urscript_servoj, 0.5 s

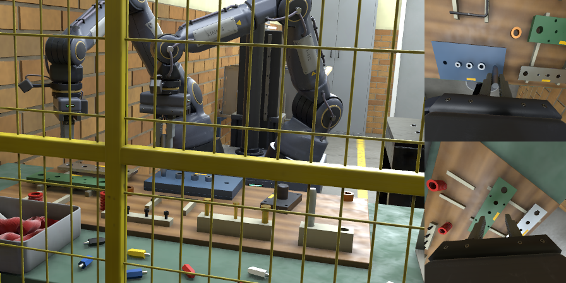R joints 2 26 -9 87 -18 64 49, 493 -328 104, 0 0 -100, -79 -61 0, 44. L joints -42 47 10 82 -22 68 61, 390 -130 114, 0 0 -100, 1 -100 0, 15. Torso joints 481. Base. Camera 1566 296 376, -95 -25 -20, -26 96 4
servoj([0.0421, 0.4587, -0.1586, 1.5208, -0.3061, 1.1157, 0.8580]) # right
rq_move(153) # right
servoj([-0.7283, 0.8263, 0.1717, 1.4337, -0.3783, 1.1889, 1.0660]) # left
rq_move(220) # left
set_torso([0.481])
set_base([0.000, 0.000, 0.0000])

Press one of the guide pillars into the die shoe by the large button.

servoj([-0.7261, 0.8322, 0.1688, 1.4460, -0.3814, 1.1703, 1.0687]) # left
rq_move(254) # left
set_base([0.000, 0.000, 0.0003])
